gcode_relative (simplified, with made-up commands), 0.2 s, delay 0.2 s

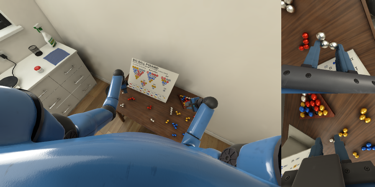R 450 -320 141, 29 15 -94, -88 -35 -33, 30. L 548 223 73, -3 -10 -99, 90 42 -7, 37. Base. Head 9 62. Camera 94 10 903, 47 7 -88, 15 -99 0

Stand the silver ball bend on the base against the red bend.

T1 G91 G1 X9.4 Y27.2 Z15.0 A12.2 B5.1 C-9.1 S29.6
T2 G91 G1 X-5.4 Y-40.0 Z8.4 A-3.3 B5.4 C13.9 S26.7
